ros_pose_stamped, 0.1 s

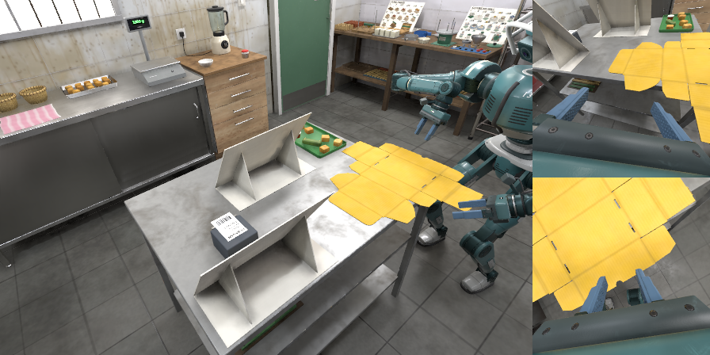R 370 -137 934, 38 0 -92, 2 -100 1, 50. L 611 300 947, 59 -65 -47, -80 -49 -34, 109. Base. Camera 1370 778 1634, -22 -77 -60, -94 32 -6
right_pose: {position: {x: 0.3701, y: -0.1372, z: 0.9338}, orientation: {x: 0.981, y: 0.009, z: 0.194, w: 0.002}}
right_gripper: {position: 0.0501}
left_pose: {position: {x: 0.6114, y: 0.3002, z: 0.9469}, orientation: {x: 0.701, y: -0.495, z: 0.502, w: 0.110}}
left_gripper: {position: 0.1094}
base: {forward: 0.0000, left: 0.0000, turn_left: 0.000}

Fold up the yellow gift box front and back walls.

right_pose: {position: {x: 0.3703, y: -0.1375, z: 0.9336}, orientation: {x: 0.981, y: 0.009, z: 0.194, w: 0.002}}
left_pose: {position: {x: 0.6117, y: 0.2997, z: 0.9470}, orientation: {x: 0.701, y: -0.495, z: 0.502, w: 0.110}}
base: {forward: 0.0048, left: -0.0325, turn_left: 0.046}
